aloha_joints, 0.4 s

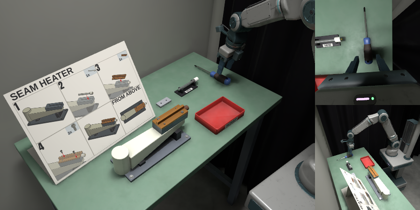R joints 2 25 -10 100 10 46 -23, 592 -82 72, 17 2 -99, 10 -99 0, 52. Torso joints 430. Camera -62 712 730, 62 -43 -66, -57 -82 -1
[0.032, 0.433, -0.182, 1.749, 0.175, 0.808, -0.404, 0.47, 0.430]

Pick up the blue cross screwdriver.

[0.034, 0.445, -0.178, 1.762, 0.179, 0.783, -0.407, 0.41, 0.430]
